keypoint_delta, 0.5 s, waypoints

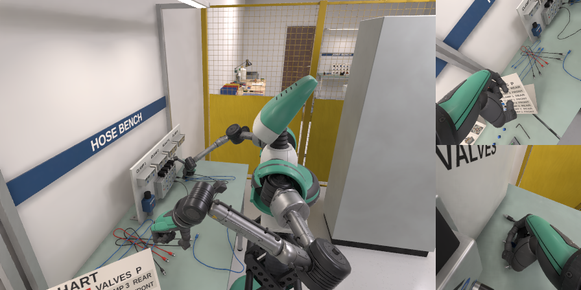R -239 881 1461, -37 93 7, 18 0 98, 0, tips 18 38 106, 20 49 106, 7 43 71, -10 41 63, -22 39 58. L -116 507 499, 0 100 0, 81 0 -59, 10, tips 17 -29 107, 18 -65 108, 6 -44 74, -10 -40 66, -21 -39 60. Base. Camera 886, 0 40 92, 100 1 0

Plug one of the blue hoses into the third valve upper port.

R522480495499501495500501504t500494502i498513502m500500502r500500502l501500501 L499500501497500502504500497t500500499i500500500m500500500r499500500l500499500 B500500500
